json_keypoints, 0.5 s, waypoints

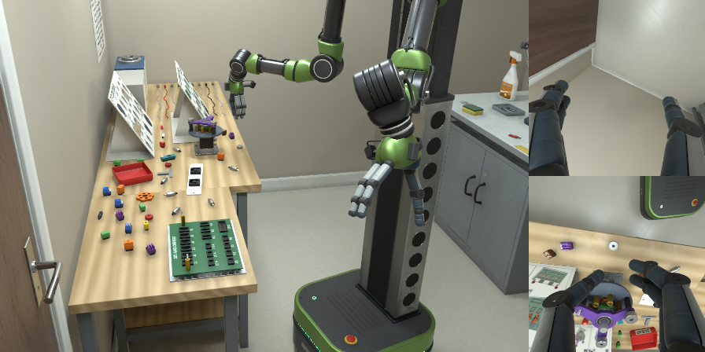R 312 -554 958, 0 6 -100, 1 100 6, 34, tips 0 -26 145, 12 25 147, -12 25 147. L 532 686 1181, 33 34 -88, -94 6 -33, 126, tips 0 75 145, 12 -74 147, -12 -74 147. Base. Camera 1102 1327 1654, -40 -81 -43, -90 44 1
{"right": {"points": [312.0, -561.8, 1078.0, 311.6, -580.8, 956.6, 312.3, -527.3, 960.0], "thumb": [0.0, -25.8, 145.1], "index": [11.5, 25.1, 146.8], "middle": [-11.5, 24.7, 146.6]}, "left": {"points": [491.6, 644.5, 1286.4, 462.9, 690.4, 1156.7, 600.4, 681.3, 1205.4], "thumb": [0.0, 75.2, 145.4], "index": [11.5, -74.1, 146.5], "middle": [-11.5, -74.1, 146.5]}, "base": [0.0, 0.0, 0.000]}

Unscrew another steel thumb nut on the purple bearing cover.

{"right": {"points": [347.5, -573.8, 1117.0, 341.0, -591.2, 995.5, 358.0, -540.7, 999.1], "thumb": [0.0, -26.2, 145.0], "index": [11.5, 25.1, 146.7], "middle": [-11.5, 24.8, 146.6]}, "left": {"points": [491.6, 644.3, 1286.6, 462.9, 690.2, 1156.9, 600.4, 681.0, 1205.6]}, "base": [0.0, -0.1, 0.000]}
